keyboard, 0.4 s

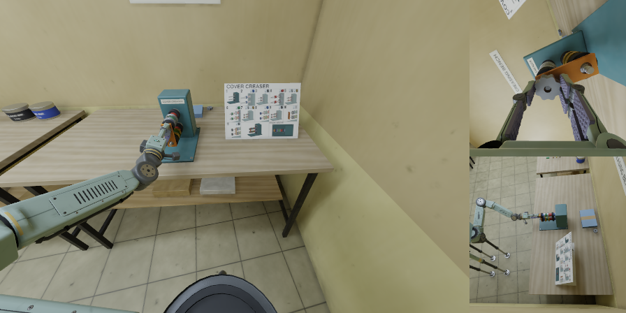R -289 340 561, -6 -1 100, -41 91 -1, 43. Base. Head -12 40. Camera 510, 0 64 76, 100 0 0

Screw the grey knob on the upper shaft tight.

> z21
